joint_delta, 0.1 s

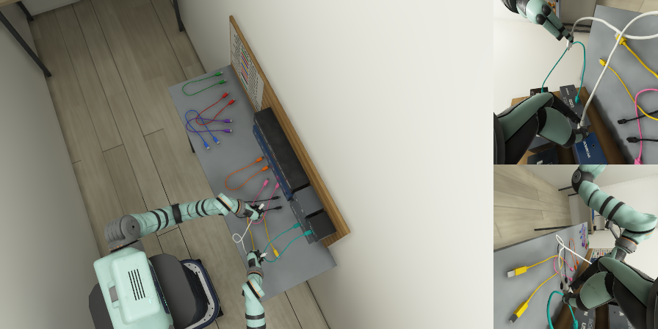R joints 54 46 -47 116 72 -63 -15, 492 -41 1001, 61 7 -79, -4 100 6, 2, tips 14 27 105, 14 46 106, 5 38 53. L joints 38 13 -7 110 53 -98 -26, 573 135 1024, 66 25 -71, -35 94 0, 2, tips 14 -28 104, 13 -48 106, 5 -38 53. Torso joints 280. Base. Camera 332 -170 2576, 17 31 -94, 90 -43 2

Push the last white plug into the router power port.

R545492489412624502443498t502519493i502488496m500500500 L506494488497490502510498t501488496i502512495m500500500
